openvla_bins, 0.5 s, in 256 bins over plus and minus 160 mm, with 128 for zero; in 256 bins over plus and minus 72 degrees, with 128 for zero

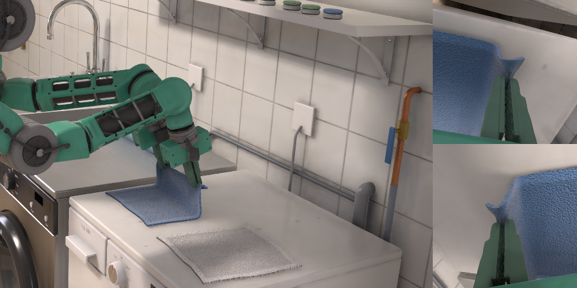R -48 104 1738, 21 87 44, -83 40 -40, 3. L -130 65 1861, 21 87 45, 82 -40 40, 4. Base. Camera 669, 7 -95 -29

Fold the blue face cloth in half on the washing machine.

103 126 111 135 133 117 0 105 125 112 135 133 117 13 128 128 128
